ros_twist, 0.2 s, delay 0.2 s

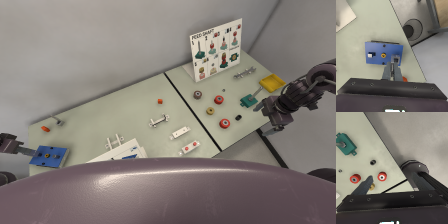R 360 -421 193, 0 0 -100, -100 0 0, 110. L 255 640 126, 1 0 -100, 11 99 0, 7. Base. Camera 119 0 723, 48 -1 -88, -1 -100 0

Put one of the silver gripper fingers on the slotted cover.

right_twist: {linear: {x: 0.000, y: 0.000, z: 0.000}, angular: {x: 0.00, y: 0.00, z: 0.00}}
right_gripper: {position: 0.110}
left_twist: {linear: {x: 0.000, y: 0.001, z: -0.015}, angular: {x: 0.00, y: 0.00, z: 0.00}}
left_gripper: {position: 0.000}
cmd_vel: {linear: {x: 0.000, y: 0.000}, angular: {z: 0.00}}
